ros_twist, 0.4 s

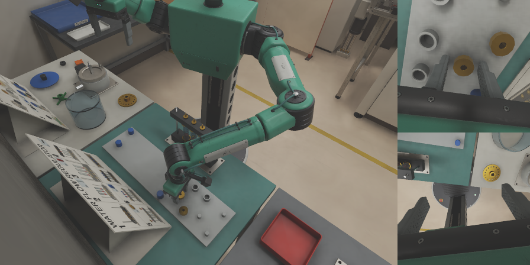R 471 -171 412, 0 0 -100, 0 -100 0, 110. L 692 169 23, 0 0 -100, 99 -11 0, 44. Camera 1052 388 826, -60 -26 -75, -42 91 2

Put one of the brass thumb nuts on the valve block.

right_twist: {linear: {x: 0.000, y: 0.000, z: 0.000}, angular: {x: 0.00, y: 0.00, z: 0.00}}
right_gripper: {position: 0.110}
left_twist: {linear: {x: 0.000, y: -0.001, z: -0.001}, angular: {x: 0.00, y: 0.00, z: 0.00}}
left_gripper: {position: 0.000}
